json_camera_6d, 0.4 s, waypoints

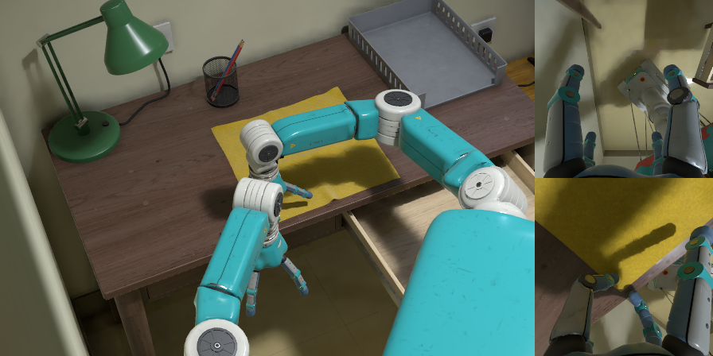R 2 77 1891, 7 69 72, 41 64 -65, 24, tips 0 -18 123, 96 0 109, 0 19 123, -92 0 112. L -3 185 1620, 6 69 72, 37 -68 63, 126, tips 0 73 123, 73 0 123, 0 -73 123, -73 0 123. Camera 2197, -6 -69 -72
{"right": {"position": [0.002, 0.077, 1.891], "rotation": [0.912, -0.336, 0.237, 0.406, 0.644, -0.649], "gripper": 0.024, "thumb": [0.000, -0.018, 0.123], "index": [0.096, 0.000, 0.109], "middle": [0.000, 0.019, 0.123], "ring": [-0.092, 0.000, 0.112]}, "left": {"position": [-0.003, 0.185, 1.620], "rotation": [-0.929, -0.226, 0.294, 0.366, -0.684, 0.631], "gripper": 0.126, "thumb": [0.000, 0.073, 0.123], "index": [0.073, 0.000, 0.123], "middle": [0.000, -0.073, 0.123], "ring": [-0.073, 0.000, 0.123]}}

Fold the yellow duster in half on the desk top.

{"right": {"position": [0.003, 0.083, 1.898], "rotation": [0.911, -0.336, 0.237, 0.406, 0.644, -0.648], "gripper": 0.024, "thumb": [0.000, -0.018, 0.123], "index": [0.096, 0.000, 0.109], "middle": [0.000, 0.019, 0.123], "ring": [-0.096, 0.000, 0.109]}, "left": {"position": [-0.003, 0.185, 1.620], "rotation": [-0.929, -0.227, 0.293, 0.366, -0.684, 0.631], "gripper": 0.126, "thumb": [0.000, 0.073, 0.123], "index": [0.073, 0.000, 0.123], "middle": [0.000, -0.073, 0.123], "ring": [-0.073, 0.000, 0.123]}}
